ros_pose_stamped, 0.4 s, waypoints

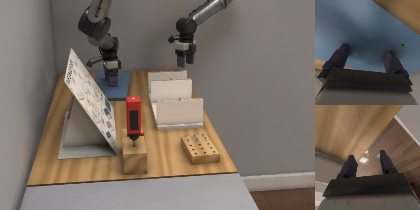R 143 -250 879, 1 0 -100, 3 -100 0, 60. L 383 7 808, 0 0 -100, 83 -55 0, 94. Base. Camera -1131 1452 1477, 61 -71 -36, -76 -65 -1
right_pose: {position: {x: 0.1425, y: -0.2504, z: 0.8787}, orientation: {x: -1.000, y: -0.015, z: -0.004, w: 0.002}}
right_gripper: {position: 0.0601}
left_pose: {position: {x: 0.3833, y: 0.0066, z: 0.8080}, orientation: {x: -0.881, y: -0.473, z: 0.000, w: 0.000}}
left_gripper: {position: 0.0938}
base: {forward: 0.0000, left: 0.0000, turn_left: 0.000}

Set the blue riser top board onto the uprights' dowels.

right_pose: {position: {x: 0.1742, y: -0.2120, z: 0.8718}, orientation: {x: -0.996, y: -0.088, z: -0.004, w: 0.003}}
right_gripper: {position: 0.0940}
left_pose: {position: {x: 0.3859, y: 0.0105, z: 0.8130}, orientation: {x: -0.881, y: -0.473, z: -0.001, w: 0.000}}
left_gripper: {position: 0.0940}
